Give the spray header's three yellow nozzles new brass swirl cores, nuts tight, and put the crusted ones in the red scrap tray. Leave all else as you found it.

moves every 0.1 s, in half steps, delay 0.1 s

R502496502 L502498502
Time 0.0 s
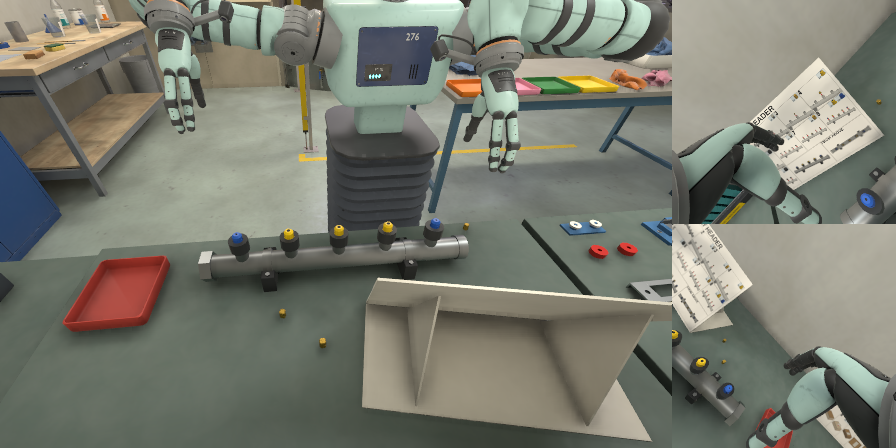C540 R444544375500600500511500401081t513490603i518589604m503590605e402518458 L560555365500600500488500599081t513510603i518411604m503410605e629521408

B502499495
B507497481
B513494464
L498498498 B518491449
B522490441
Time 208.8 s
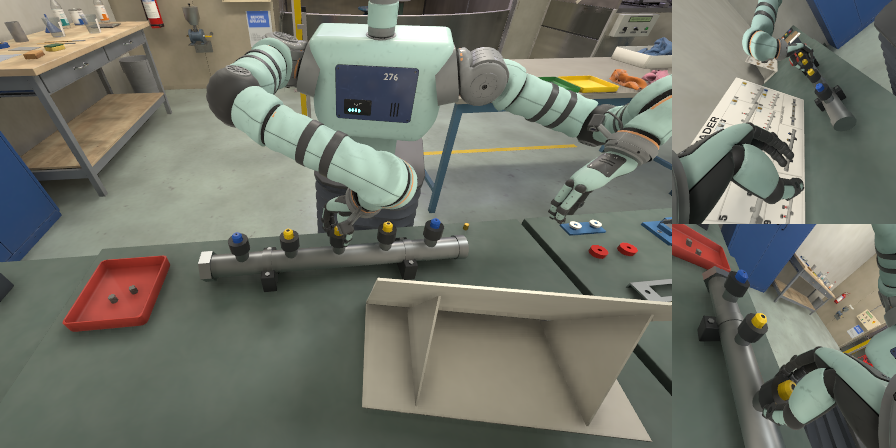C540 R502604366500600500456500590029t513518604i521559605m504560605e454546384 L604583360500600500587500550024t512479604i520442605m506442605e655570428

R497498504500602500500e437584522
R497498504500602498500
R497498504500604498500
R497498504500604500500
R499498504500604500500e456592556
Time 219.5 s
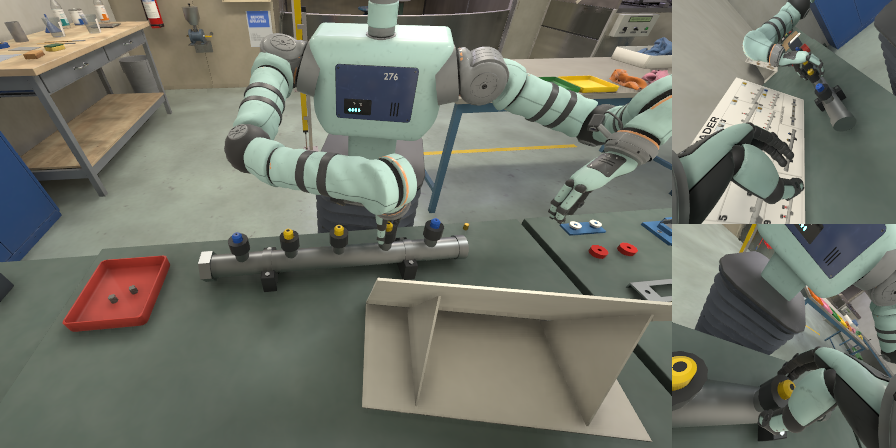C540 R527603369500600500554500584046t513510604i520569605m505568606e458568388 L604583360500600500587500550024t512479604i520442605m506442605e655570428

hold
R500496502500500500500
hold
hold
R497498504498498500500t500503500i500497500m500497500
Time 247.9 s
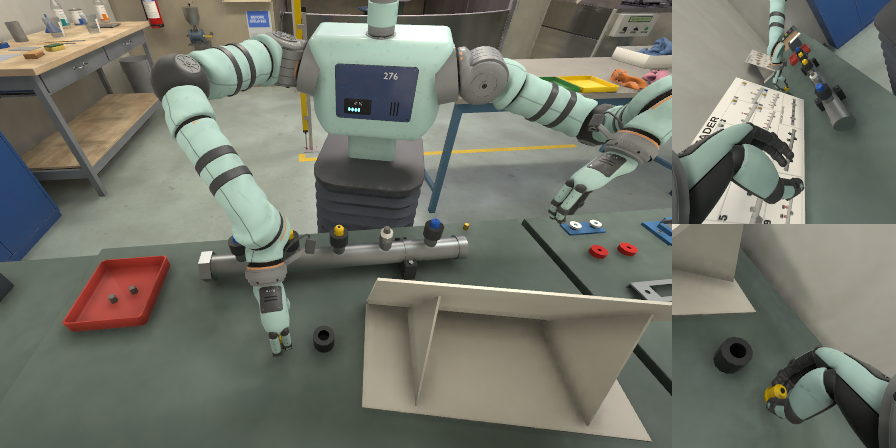C540 R478625321500600501516501401012t513526604i520551606m505550605e435539391 L604583360500600500587500550024t512479604i520442605m506442605e655570428

R502506502t500505499
hold
R499498504i500497499
Rm500498499
Rt500503499i500499500m500499500
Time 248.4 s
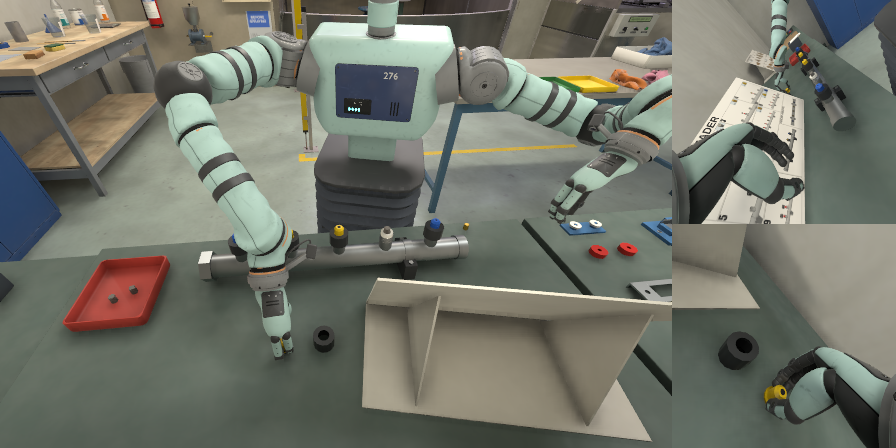C540 R478627321500600500516500401012t512525604i520550605m505550605e435540390 L604583360500600500587500550024t512479604i520442605m506442605e655570428

Rt500500499i499500500m500499500
R500496502500498500500t500499500i499501500m500501500
Rt500498500i500502500m500502500
Rt500498500i500503500m500503500
Rt500497500i500503500m500503500
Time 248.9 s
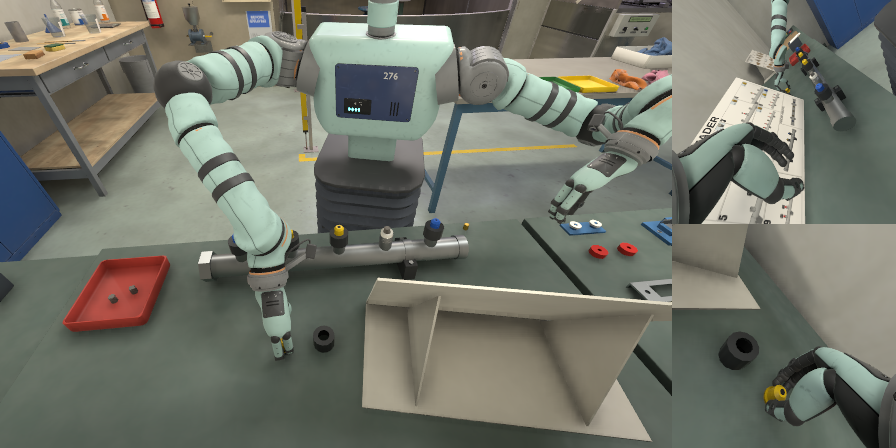C540 R478627321500600500517500401017t512523604i520552605m505552606e435540390 L604583360500600500587500550024t512479604i520442605m506442605e655570428

R498496502498498500500t500497500i500505500m500506500
Ri500505500
R497490504
R499480504500502500500t501499500
R499458504500504500500
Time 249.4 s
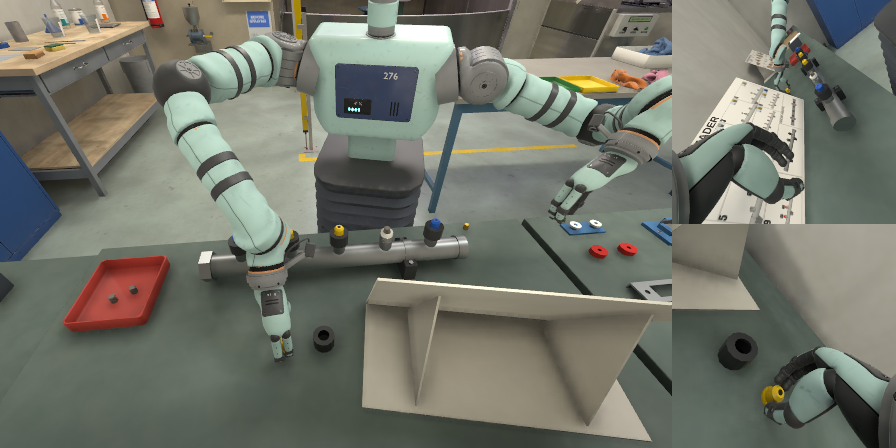C540 R478625321500600500517500401025t512520604i520558605m505558606e434539391 L604583360500600500587500550024t512479604i520442605m506442605e655570428

R498432502
R499410504
R501398506
R508396512
R519398521
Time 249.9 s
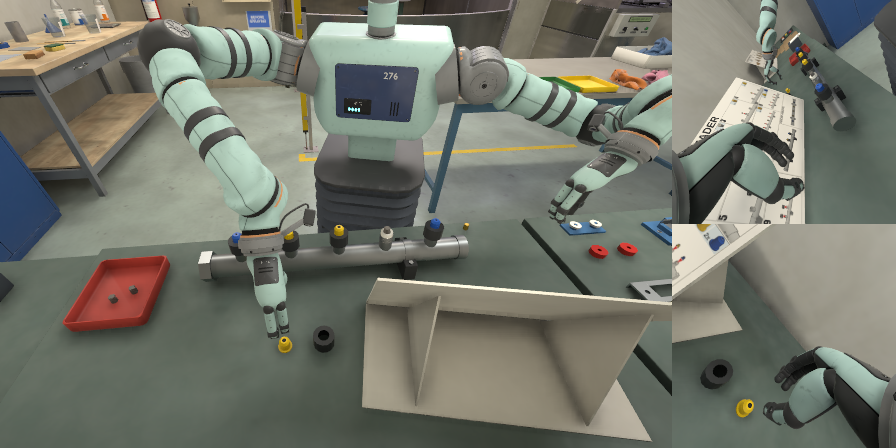C540 R479601322500600499516499401026t513520604i520558605m505558606e432522395 L604583360500600500587500550024t512479604i520442605m506442605e655570428

R532408538
R548426553e515438519
R560448565e522450512
R571470573e528464505
R575484575
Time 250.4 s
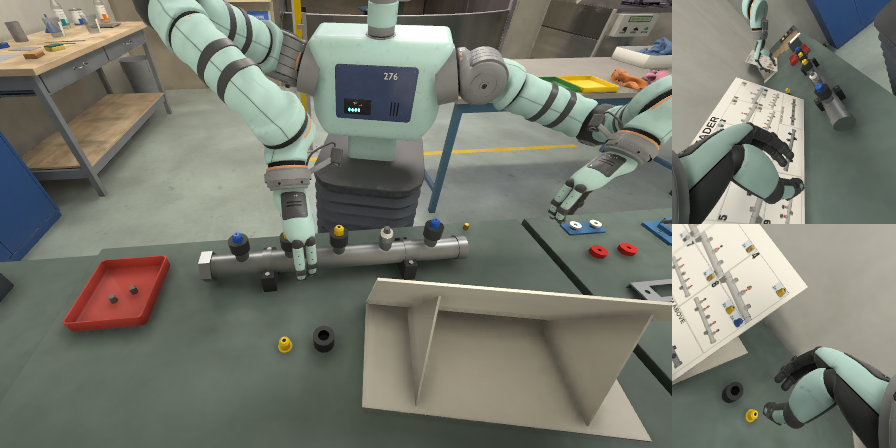C540 R494584336500600499516499401026t513520604i520558605m505558606e436507399 L604583360500600500587500550024t512479604i520442605m506442605e655570428

R572494577
R572498577
R574498577502500498500
R574498577
R572498577
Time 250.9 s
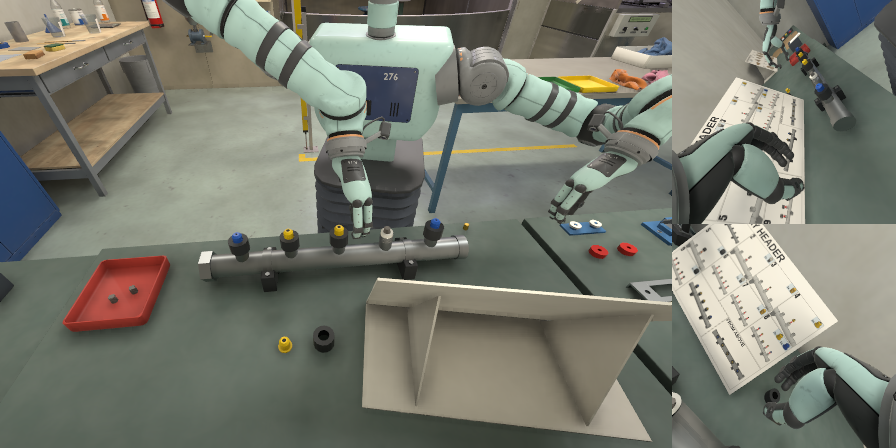C540 R514584356500600500516500401026t513520604i520558605m505558606e448502397 L604583360500600500587500550024t512479604i520442605m506442605e655570428

R567512570
R557538560
R537554543
R517558521
R503550507
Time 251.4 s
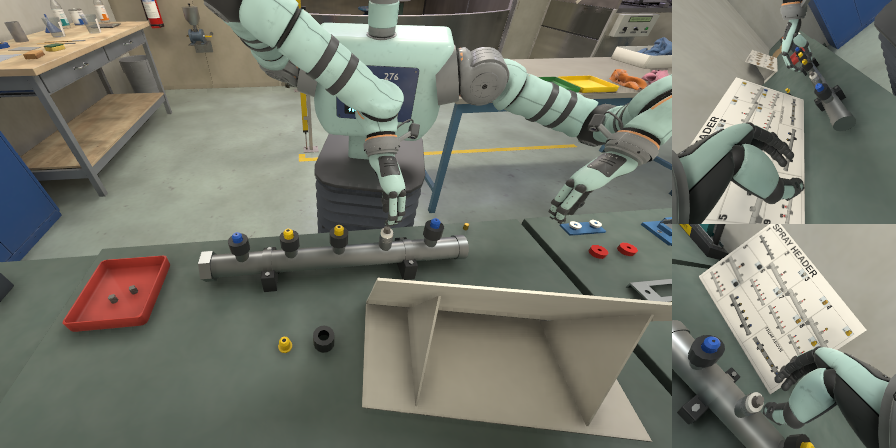C540 R528595369500600500516500401026t513520604i520558605m505558606e463506392 L604583360500600500587500550024t512479604i520442605m506442605e655570428

R498534502
R495518503
R497506504
hold
hold
